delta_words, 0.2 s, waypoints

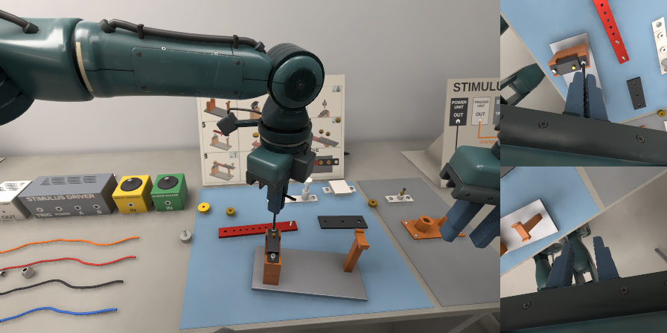R 291 260 192, 0 100 -1, 96 -1 -27, 26. L 44 285 271, -1 100 -1, 58 1 81, 3. Base. Head -6 37. Camera 1301, 0 60 80, 100 0 0

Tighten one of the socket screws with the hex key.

R right 0 L down 1 tipaway 0 close 3 B500500500 E500500
